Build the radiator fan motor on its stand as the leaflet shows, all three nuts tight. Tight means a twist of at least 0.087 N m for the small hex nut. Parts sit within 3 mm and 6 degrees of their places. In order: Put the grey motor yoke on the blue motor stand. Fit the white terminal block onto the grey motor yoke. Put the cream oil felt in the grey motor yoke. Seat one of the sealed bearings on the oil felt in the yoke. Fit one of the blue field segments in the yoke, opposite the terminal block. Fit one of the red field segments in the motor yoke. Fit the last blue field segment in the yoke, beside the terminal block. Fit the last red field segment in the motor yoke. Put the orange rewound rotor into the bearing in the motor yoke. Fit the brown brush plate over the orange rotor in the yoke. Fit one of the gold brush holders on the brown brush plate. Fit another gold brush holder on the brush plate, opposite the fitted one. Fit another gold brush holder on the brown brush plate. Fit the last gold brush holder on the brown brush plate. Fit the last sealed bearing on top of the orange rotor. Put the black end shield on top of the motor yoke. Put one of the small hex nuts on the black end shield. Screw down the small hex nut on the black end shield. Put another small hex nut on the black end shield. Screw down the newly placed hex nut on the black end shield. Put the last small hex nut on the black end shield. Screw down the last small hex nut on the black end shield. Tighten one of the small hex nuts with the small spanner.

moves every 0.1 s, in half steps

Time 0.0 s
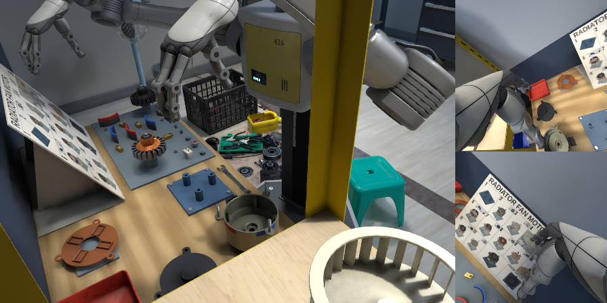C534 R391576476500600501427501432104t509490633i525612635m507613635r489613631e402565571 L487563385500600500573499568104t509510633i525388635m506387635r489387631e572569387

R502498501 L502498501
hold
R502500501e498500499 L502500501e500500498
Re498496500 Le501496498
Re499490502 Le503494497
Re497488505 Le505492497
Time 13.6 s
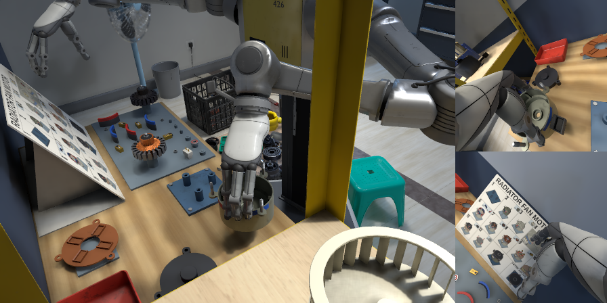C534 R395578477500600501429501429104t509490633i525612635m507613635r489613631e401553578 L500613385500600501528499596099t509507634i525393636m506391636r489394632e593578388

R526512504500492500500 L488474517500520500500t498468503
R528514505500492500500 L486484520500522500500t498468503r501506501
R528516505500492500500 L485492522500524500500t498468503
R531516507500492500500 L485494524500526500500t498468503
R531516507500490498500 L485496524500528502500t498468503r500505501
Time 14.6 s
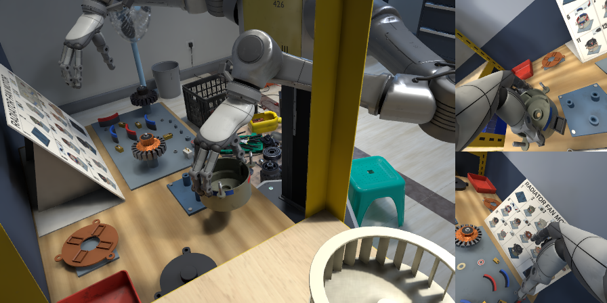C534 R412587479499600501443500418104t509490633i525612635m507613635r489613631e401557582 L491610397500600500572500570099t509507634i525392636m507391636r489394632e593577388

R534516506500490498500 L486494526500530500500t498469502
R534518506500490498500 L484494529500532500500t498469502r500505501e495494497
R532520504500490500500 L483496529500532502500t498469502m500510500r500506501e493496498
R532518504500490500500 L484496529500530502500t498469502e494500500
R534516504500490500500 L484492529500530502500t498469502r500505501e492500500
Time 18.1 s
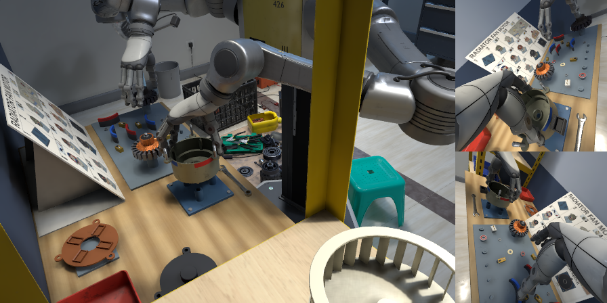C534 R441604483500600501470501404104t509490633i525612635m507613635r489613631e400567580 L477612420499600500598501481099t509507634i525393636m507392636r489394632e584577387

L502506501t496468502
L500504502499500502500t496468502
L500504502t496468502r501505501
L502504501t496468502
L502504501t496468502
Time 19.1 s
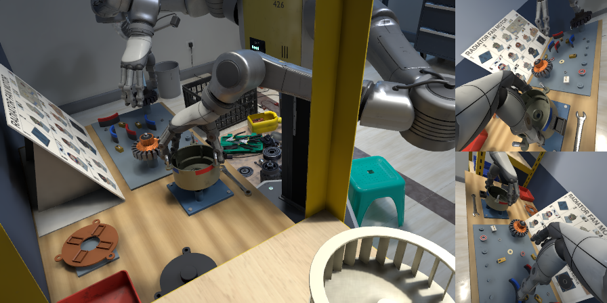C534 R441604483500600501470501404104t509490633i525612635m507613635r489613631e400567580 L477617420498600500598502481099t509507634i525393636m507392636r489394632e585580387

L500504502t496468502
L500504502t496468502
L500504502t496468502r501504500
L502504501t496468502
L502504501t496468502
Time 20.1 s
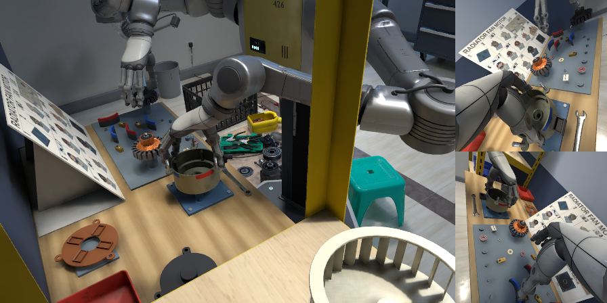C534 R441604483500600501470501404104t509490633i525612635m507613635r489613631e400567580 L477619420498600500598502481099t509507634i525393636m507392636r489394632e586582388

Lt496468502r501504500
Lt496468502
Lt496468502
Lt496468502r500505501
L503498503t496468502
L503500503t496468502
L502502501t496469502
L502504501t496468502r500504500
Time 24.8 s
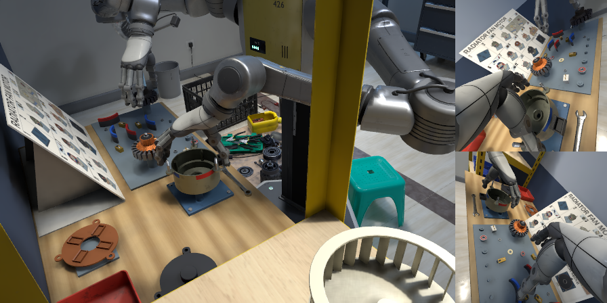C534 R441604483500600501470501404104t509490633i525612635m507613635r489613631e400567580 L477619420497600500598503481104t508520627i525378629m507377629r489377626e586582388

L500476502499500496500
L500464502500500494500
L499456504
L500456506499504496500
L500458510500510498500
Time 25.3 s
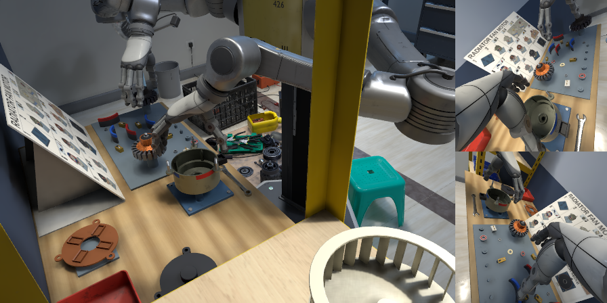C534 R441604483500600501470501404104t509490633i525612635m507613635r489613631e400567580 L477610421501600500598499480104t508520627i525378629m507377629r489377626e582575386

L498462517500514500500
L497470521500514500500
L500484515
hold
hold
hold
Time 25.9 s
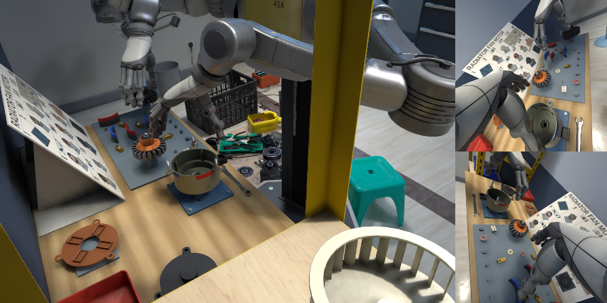C534 R441604483500600501470501404104t509490633i525612635m507613635r489613631e400567580 L476604424501600500596499472104t508520627i525378629m507377629r489377626e580572386

hold
L500498502500502500500i499500500m500501500
Lt500498502i497502502m499518502r499508502
L500498502500500500500t500494504i494506504m498554489r498544499
L502498501t501490505i493509505m499566467r499570477
Lt501490504i494508503m501552453r501566453
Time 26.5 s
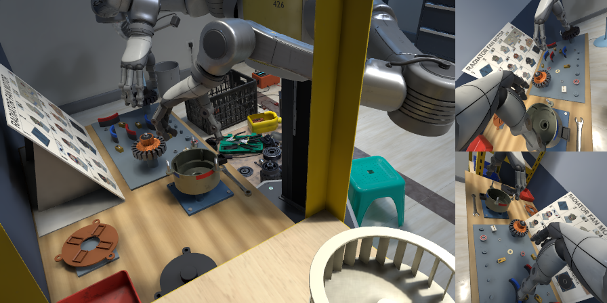C534 R441604483500600501470501404104t509490633i525612635m507613635r489613631e400567580 L476604424501600500596499471093t508515631i519383632m505429618r487421624e579572386

Lt500495502i497505502m502524463r502535449
hold
Lm500502494
Lr501501496
Lm500500499
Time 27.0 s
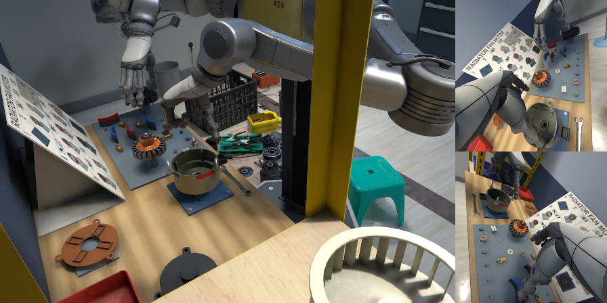C534 R441604483500600501470501404104t509490633i525612635m507613635r489613631e400567580 L476604424501600500596499471074t509510633i516388634m506453581r489456573e580572386

L502500508498504500500t501496501i500507501
L501500520496510501500t501492501i500511501
L499500529497516503500t502490501i500513501
L499502535495520503500t502489500i500511500
L500504539493522504500t502490500i500510500
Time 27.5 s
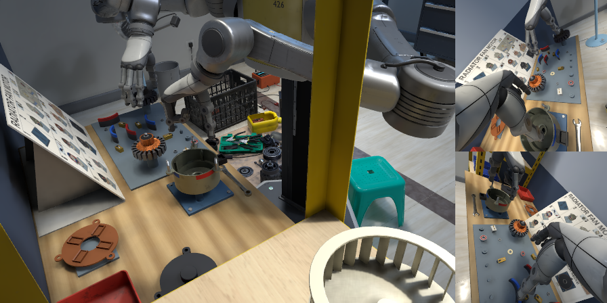C534 R441604483500600501470501404104t509490633i525612635m507613635r489613631e400567580 L476604429499600496592499461056t510499634i516402636m507453581r490457571e577572386

L498506542493522504500t502491500i500510500
L496508540493524504500t502491500i500511500
L496508540493526504500t502490500i500511500
L494512541493524506500t502490500i500505500
L489516540493524506500t502491500i500505500
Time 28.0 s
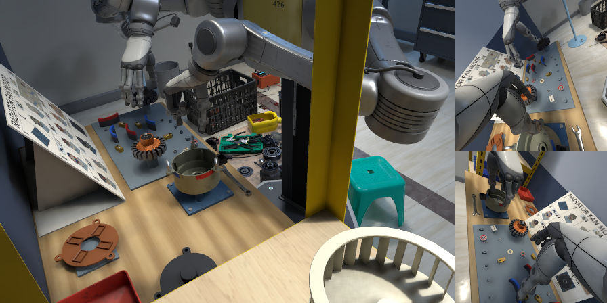C534 R441604483500600501470501404104t509490633i525612635m507613635r489613631e400567580 L474607440494599490581499441033t513484634i516418635m507453580r490457571e570575386

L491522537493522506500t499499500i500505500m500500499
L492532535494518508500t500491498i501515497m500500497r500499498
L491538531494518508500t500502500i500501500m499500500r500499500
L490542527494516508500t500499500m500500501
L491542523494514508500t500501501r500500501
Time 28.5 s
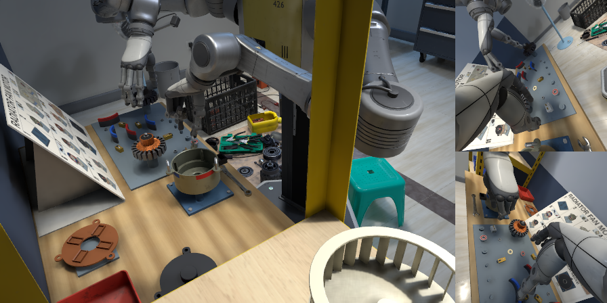C534 R441604483500600501470501404104t509490633i525612635m507613635r489613631e400567580 L470616448485598485569499427026t514480634i517423635m506453580r490456571e563583388

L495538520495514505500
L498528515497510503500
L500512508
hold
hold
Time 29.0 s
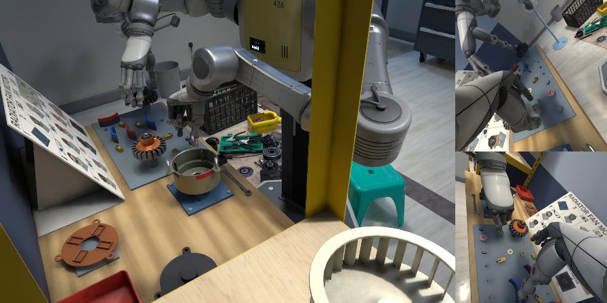C534 R441604483500600501470500404104t509490633i525612635m507613635r489613631e400567580 L468622451482597483563499423025t514478634i517421635m507453580r490456571e562588390

hold
hold
L499502504494500508500
L494504510489498515500
L493508512486496518500
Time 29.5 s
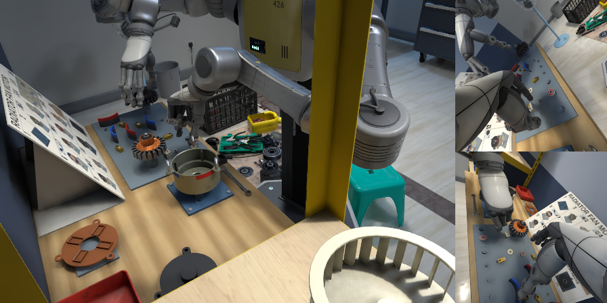C534 R441604483500600501470501404104t509490633i525612635m507613635r489613631e400567580 L467623452477595479564499423025t514478634i517421635m507453580r490456571e562591390

L493508512483496521500
L491510515481498523500
L489510515481498523500
L490510517479498524500
L489510515479496524500
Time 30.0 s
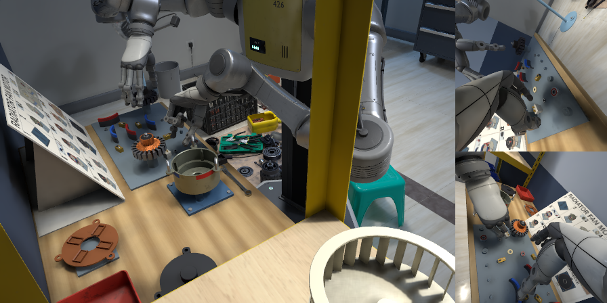C534 R441604483500600501470501404104t509490633i525612635m507613635r489613631e400567580 L463625455459583463566499425025t514478634i517421635m507453580r490456571e559603396

L489510515481496523500
L491510513483498521500
L493508512484498518500
L494508510485498516500
hold
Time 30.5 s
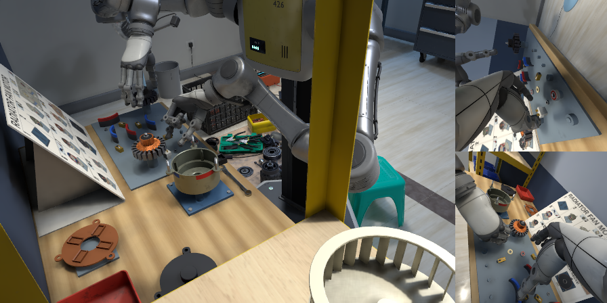C534 R441604483500600501470500404104t509490633i525612635m507613635r489613631e400567580 L460627457446568450568500427025t514478634i517421635m507453580r490456571e558616403

L500500502497500503500
hold
hold
hold
L500502498
L497504497
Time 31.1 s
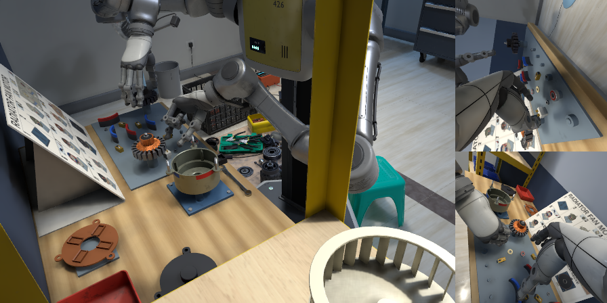C534 R441604483500600501470500404104t509490633i525612635m507613635r489613631e400567580 L459628457446566449568499427025t514478634i517421635m507453580r490456571e558617403

L495506495
L495506495
L497506495
L497506497
L497506497
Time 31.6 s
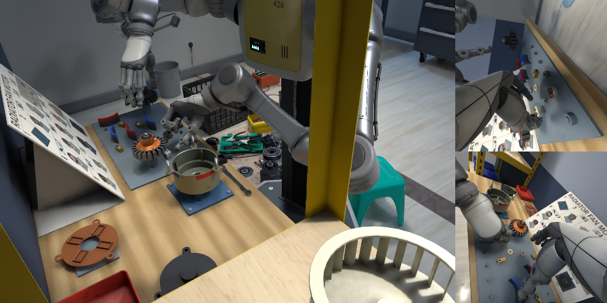C534 R441604483500600501470500404104t509490633i525612635m507613635r489613631e400567580 L458630456446567449568499427025t514478634i517421635m507453580r490456571e559617403

L497506495502498501500
L496506493
L497506495500500500500
L495506495
L495506495
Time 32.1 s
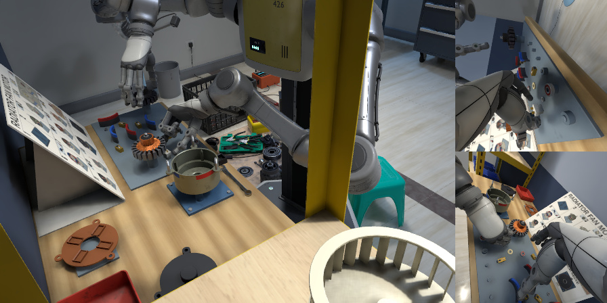C534 R441604483500600501470500404104t509490633i525612635m507613635r489613631e400567580 L456632454446567449569500427025t514478634i517421635m507453580r490456571e559618404

L497504497
L497504497
L497504497
hold
hold
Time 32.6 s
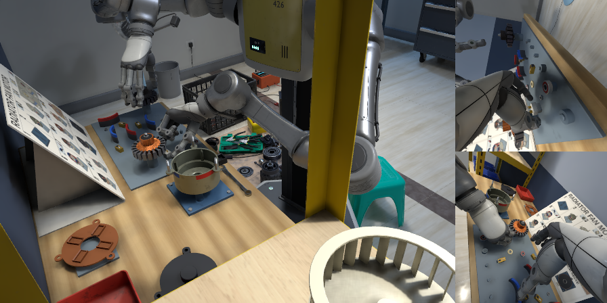C534 R441604483500600501470500404104t509490633i525612635m507613635r489613631e400567580 L455633453446567449569500427025t514478634i517421635m507453580r490456571e560618404

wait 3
L504498499
hold
hold
Lt500498500
Lt501495500i500504500
Lt501494500i500505500
Lt501495500i500505500
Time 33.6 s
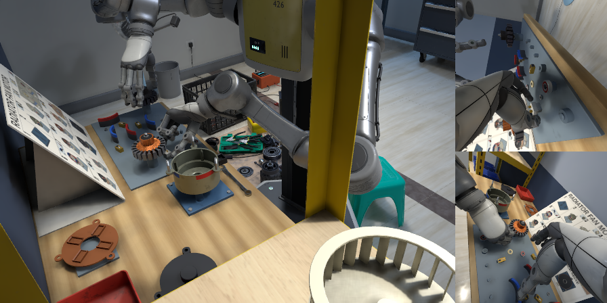C534 R441604483500600501470500404104t509490633i525612635m507613635r489613631e400567580 L455633453446567449569500427020t514474634i517424636m507453580r490456571e560618404

Lt501496500i500505500
Lt501496500i500505500
Lt501496500i500505500
Lt501496500i500505500
Lt501496500i500506500
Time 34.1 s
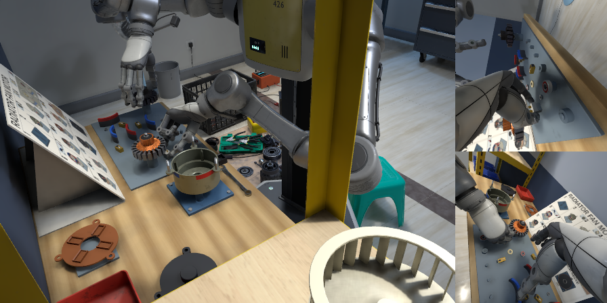C534 R441604483500600501470500404104t509490633i525612635m507613635r489613631e400567580 L455633453446567449569500427011t515469634i517430636m507453580r490456571e560618404

Lt500499499i500503499
Lt500492498i501509497m500500498r500500498
Lt501484495i502516494m500500496r500500497
Lt502479493i503518493r500500497
Lt502480494m500500497r500500497
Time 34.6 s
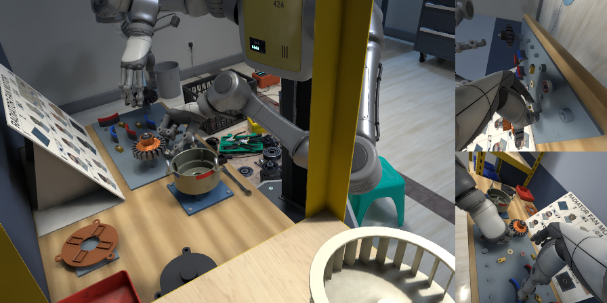C534 R441604483500600501470500404104t509490633i525612635m507613635r489613631e400567580 L455633453446567449569500427009t516468634i517433635m507453577r490456569e560618404

Lt502480494i503518494m500500497r500500497
Lt502481494m500500497r500500497
Lt502480494m500500497r500500497
Lt501481494m500500497r500499497
Lt501481494m500500497r500499497
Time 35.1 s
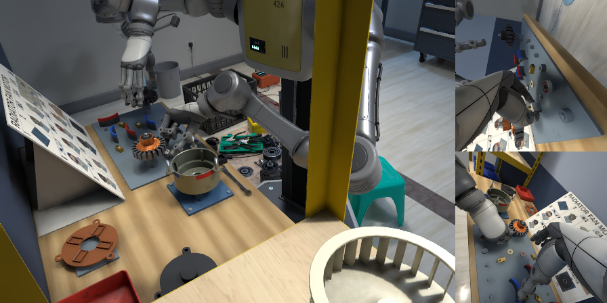C534 R441604483500600501470500404104t509490633i525612635m507613635r489613631e400567580 L455633453446567449569500427008t516467634i517433635m507453573r490456564e560618404

Lt501481494m500500497r500499497
Lt501481494m500500497
Lt501481494m500499497r499499498
Lt501481494
Lt501481494r499499499
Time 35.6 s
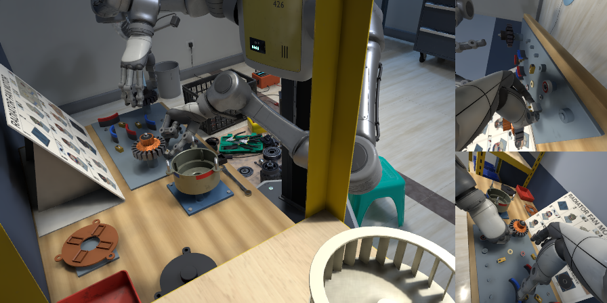C534 R441604483500600501470500404104t509490633i525612635m507613635r489613631e400567580 L455633453446567449569500427009t516467634i517433635m507452568r489454560e560618404

Lt501481494r500499500e492474485
Lt501481494e483436465
Lt501481494e477412456
Lt501481494e474406461
Lt501481494e471404468
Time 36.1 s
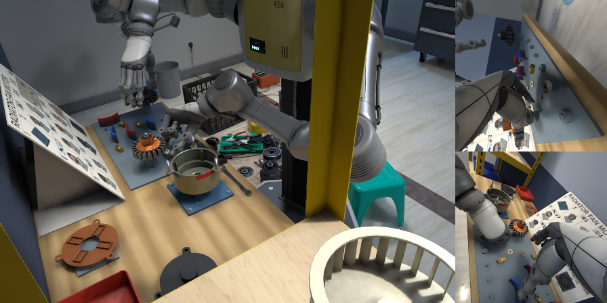C534 R441604483500600501470501405104t509490633i525612635m507613635r489613631e400567580 L455633453446566448569500428009t516467634i517433635m507452568r489453560e556602396

Lt501481494e469404475
Lt501481494e467406482
Lt501481494e464406488
L502498501t501481494e464410495
L508490508t501481494e469426500
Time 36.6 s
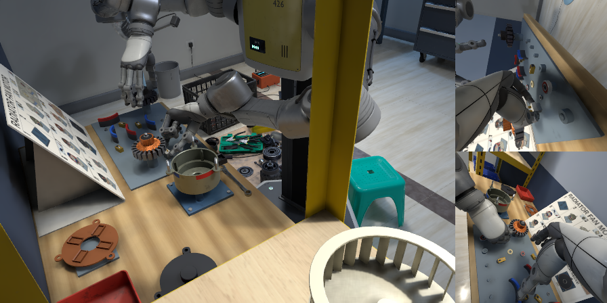C534 R441604483500600501470501404104t509490633i525612635m507613635r489613631e400567580 L455633453446566449569500428009t516467634i517433635m507452568r489453560e546577391

L516482515t501481494e482456500
L521478517t501481494e492478500
L520478516t501481494e498486499
L521476511t501481494e503484497
L523474511500502500500t500481494
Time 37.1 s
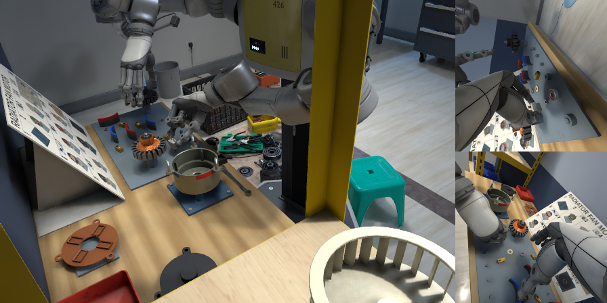C534 R441604483500600501470500404104t509490633i525612635m507613635r489613631e400567580 L460627457446567449569500427009t516467634i517433635m507452568r489453560e544569391

L530472505500506500500t500481494
L537472499500506500500t500481494e530466488
L539472492500506500500t500481494e516404496
L542474485500506500500t500481494e490326517
L542474477500506498500t500481494e491318531
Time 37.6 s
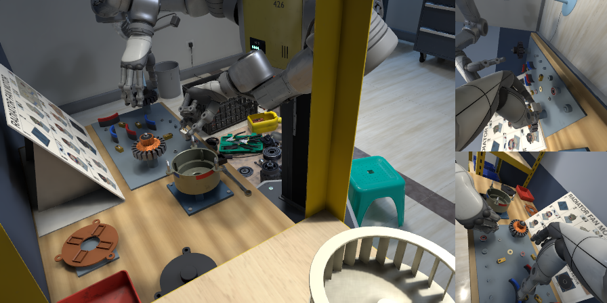C534 R441604483500600501470501404104t509490633i525612635m507613635r489613631e400567580 L470620455442566452564501423009t516467634i517433635m507452568r489453560e547548391

L540478471499506496500t500481494e514362530
L537484468501506498500t500481494e543420514
L532486465501506498500t500481494e565464496
L532486461500506498500t500481494e580484488
L532486461500506498500t500481494
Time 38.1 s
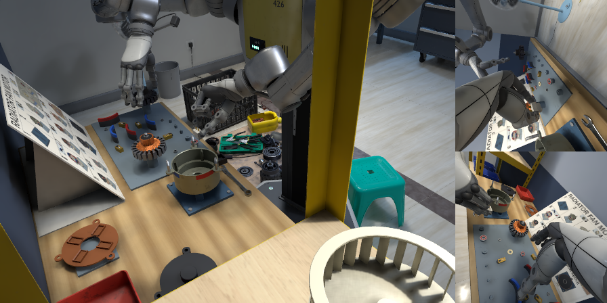C534 R441604483500600501470501404104t509490633i525612635m507613635r489613631e400567580 L479616446440567456559500419009t516467634i517433635m507452568r489453560e561528393

L530488462500506498500t500481494
L530490462500506500500t500481494
L530492462500508500500t500481494
L530494462500508500500t500481494
L526496463502506500500t500481494
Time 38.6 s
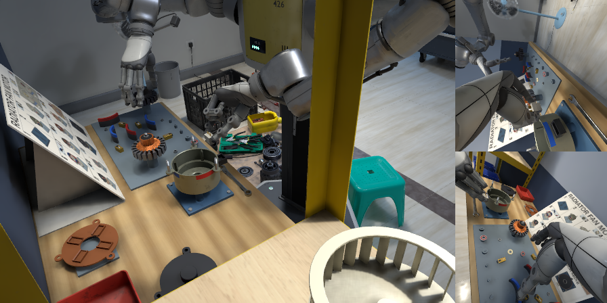C534 R441604483500600501470500404104t509490633i525612635m507613635r489613631e400567580 L487614436437566460553500415009t516467634i517433635m507452568r489453560e585530391

L524498465502504500500t500481494
L521500468500504498500t500481494
L518502473t500481494
L515506476t500481494
L513510478t500481494
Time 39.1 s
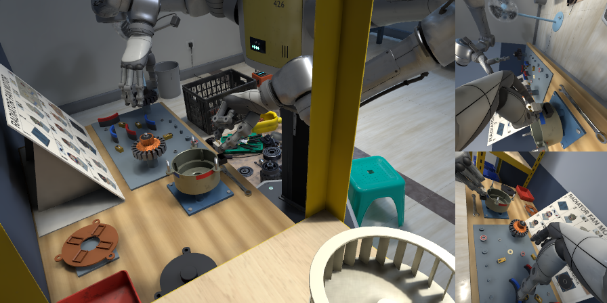C534 R441604483500600501470500404104t509490633i525612635m507613635r489613631e400567580 L492615428436567462551500414009t516467634i517433635m507452568r489453560e601536393

L509508485t500481494
Lt500481494
Lt500481494
Lt500481494
Lt499481494
Lt499481494
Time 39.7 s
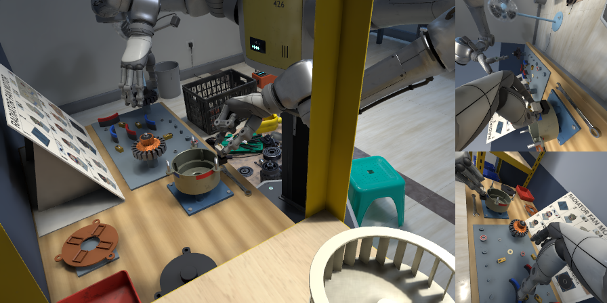C534 R441604483500600501470501404104t509490633i525612635m507613635r489613631e400567580 L492616426436567462551500414009t516467634i517433635m507452568r489453560e604538393

Lt499481494
Lt499481494
Lt499481494
L499498504t499481494
Lt499481494
Lt499481494
Lt499481494
Lt499481494
Lt499481494
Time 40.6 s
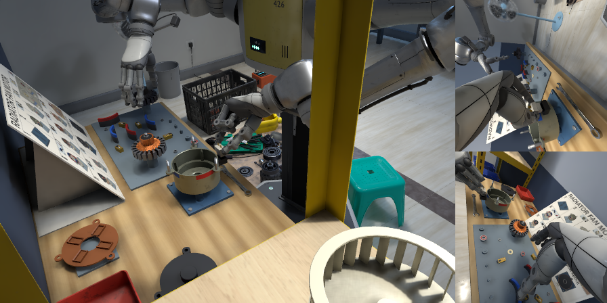C534 R441604483500600501470501404104t509490633i525612635m507613635r489613631e400567580 L492616427436567462551500414009t516467634i517433635m507452568r489453560e603538393

L500502502500502500500t499481494
L500504502t499481494
L502504501t499481494
L502504501500502502500t499481494
L500504502t499481494
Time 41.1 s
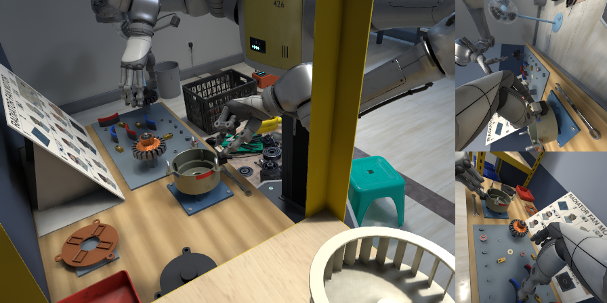C534 R441604483500600501470501404104t509490633i525612635m507613635r489613631e400567580 L492617427435567463550501413009t516467634i517433635m507452568r489453560e604541392

L500504502t499481494
L500504502t499481494
L500498502t499480494
Lt499480494
Lt499481494
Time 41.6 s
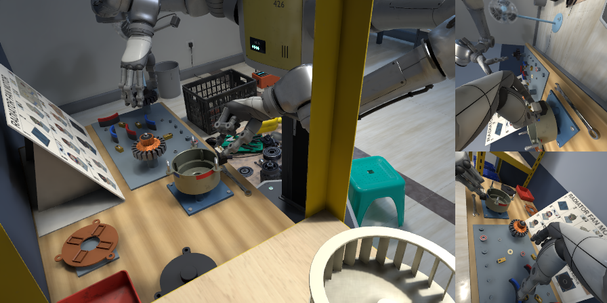C534 R441604483500600501470501404104t509490633i525612635m507613635r489613631e400567580 L492617426435567463550501413009t516467634i517433635m507452568r489453560e605541392

Lt499481493
Lt499481493
Lt499481494
Lt499481494
L500500502t498481494i503519493
L502502501t498481494
L502504501t498481494
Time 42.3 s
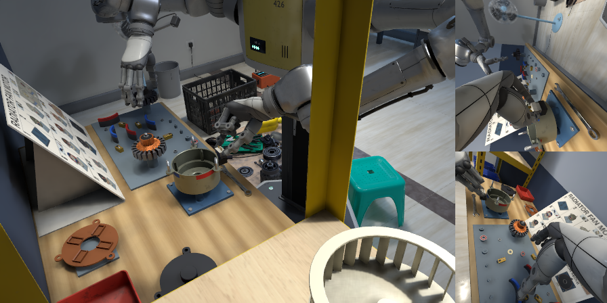C534 R441604483500600501470501404104t509490633i525612635m507613635r489613631e400567580 L492618426435567463550501413009t516467634i517433635m507452568r489453560e605542392

L501504504t498481494
L501504504t498481494
Lt498481494
L500502502t498481494
L502504501t498481494
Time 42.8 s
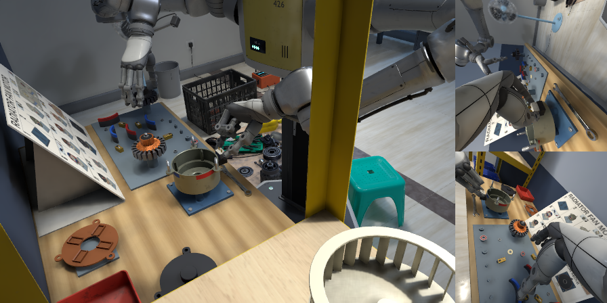C534 R441604483500600501470501404104t509490633i525612635m507613635r489613631e400567580 L492619427435567463550501413009t516467634i517433635m507452568r489453560e604543392

L502504501t498480494
L500504502t498481494
L501504504t498481494
L503504503t498480494
L500504502t498480494
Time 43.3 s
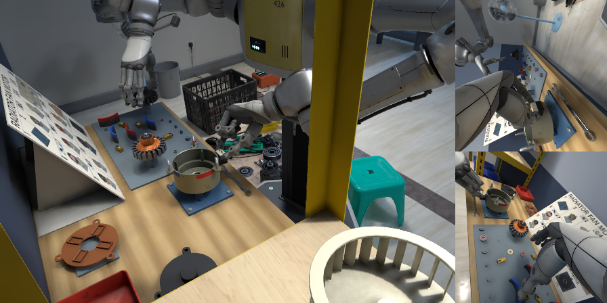C534 R441604483500600501470500404104t509490633i525612635m507613635r489613631e400567580 L492620427435567463550501413009t516467634i517433635m507452568r489453560e604543392

L500504502t498480494
L500506502t498480494
Lt498480494
L500508500498498499500t498480494
Lt498480494
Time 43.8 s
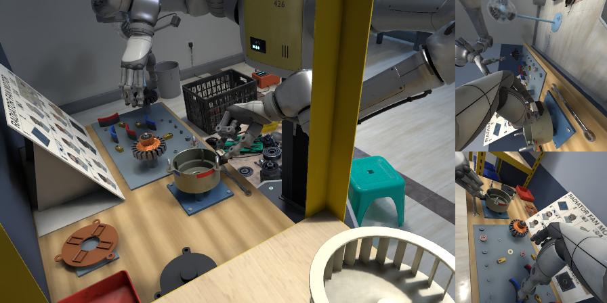C534 R441604483500600501470500404104t509490633i525612635m507613635r489613631e400567580 L492620427435566462550500414009t516467634i517433635m507452568r489453560e603543392

L500506500500500500500t498481494
Lt498481494
L500500500t498480494
Lt498480494
Lt498480494
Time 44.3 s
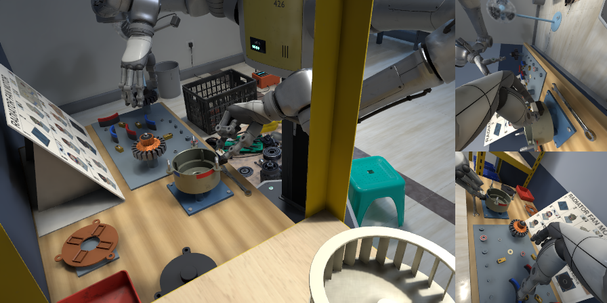C534 R441604483500600501470501404104t509490633i525612635m507613635r489613631e400567580 L492620427435566462550500414009t516467634i517433635m507452568r489453560e603543392

Lt498480494i503518494
Lt498480494
L500498502500500500500t498480494
Lt498480493
Lt498480493
Lt498480493
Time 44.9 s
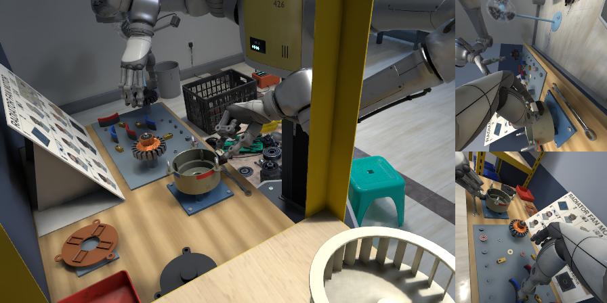C534 R441604483500600501470501404104t509490633i525612635m507613635r489613631e400567580 L492620427435566462550500414009t516467634i517433635m507452568r489453560e603542392

L500498502t497480493
Lt497481493
Lt497481493
Lt497481494
Lt498483495i503516495
Lt499493498i501507498
Lt500500499i500499500
Lt500501500
Li500499500
Lt500501500
Lt500502500i500498500
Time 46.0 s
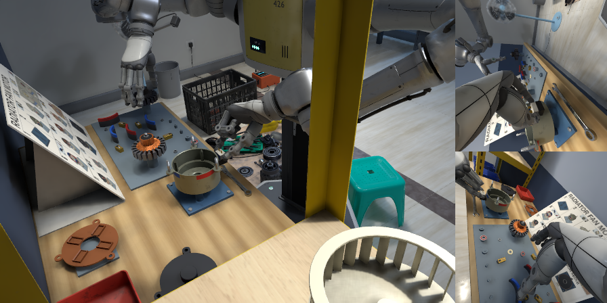C534 R441604483500600501470501404104t509490633i525612635m507613635r489613631e400567580 L492620427435566462550500414013t515470634i517431635m507452568r489453560e603542392

Lt499506500i500493500m500500502r500501502
Lt499509500i500489500m500501505r500501505
Lt498511500i499488500m500501506r500501506
Lt499507500i500492500m500500506r500501506
Li500496500m500500507r500501505
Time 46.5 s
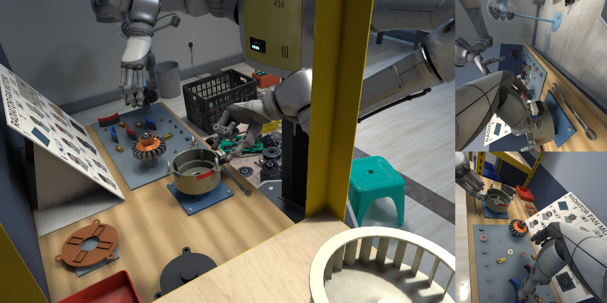C534 R441604483500600501470501404104t509490633i525612635m507613635r489613631e400567580 L492620427435566462550500414030t513481634i516417635m507452575r489455567e603542392

Lr500502504
Lm499501504r500501503
hold
Lm500500501
hold
Le489492499
